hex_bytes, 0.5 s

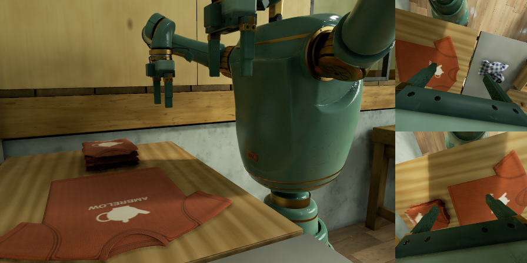R -106 77 854, 0 100 0, 39 0 -92, 110. L 59 -10 546, 0 100 0, 39 0 -92, 110. Base. Camera 1111, 0 19 98, 100 1 0

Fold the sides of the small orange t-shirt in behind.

63A780888801801A6F70861B7E49247FF7FDA727EF800800800
